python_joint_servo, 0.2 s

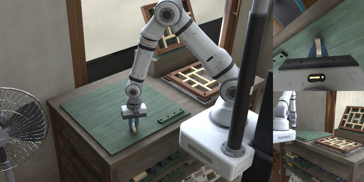R joints -39 38 126 -6 14 71, 425 262 29, 0 0 -100, 44 90 0, 15. Torso joints 588. Camera -490 996 996, 65 -53 -54, -63 -78 1
arm.servo_j([-0.688, 0.662, 2.206, -0.103, 0.240, 1.238])
arm.gripper.move(0.015)
torso.move(0.588)

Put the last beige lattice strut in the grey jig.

arm.servo_j([-0.686, 0.617, 2.215, -0.085, 0.273, 1.217])
arm.gripper.move(0.000)
